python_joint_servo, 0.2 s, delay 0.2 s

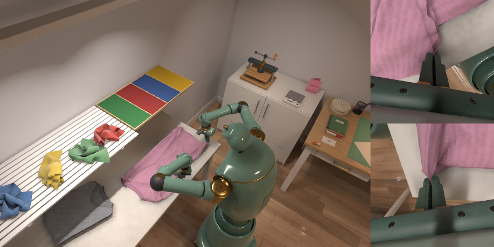R joints 102 53 -97 113 132 -110 0, 433 -244 833, -24 -2 -97, 97 9 -24, 3. L joints 115 37 -116 131 106 -87 72, 398 151 819, 6 6 -100, -74 -67 -9, 2. Torso joints 213. Base. Camera -101 987 2302, 37 -61 -70, -81 -58 8
right.servo_j([1.773, 0.925, -1.697, 1.976, 2.302, -1.918, 0.005])
right.gripper.move(0.003)
left.servo_j([2.009, 0.649, -2.020, 2.284, 1.852, -1.526, 1.252])
left.gripper.move(0.002)
torso.move(0.213)
base.move(0.000, 0.000, 0.000)

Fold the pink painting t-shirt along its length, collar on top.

right.servo_j([1.774, 0.928, -1.761, 1.986, 2.447, -1.989, 0.013])
right.gripper.move(0.005)
left.gripper.move(0.000)
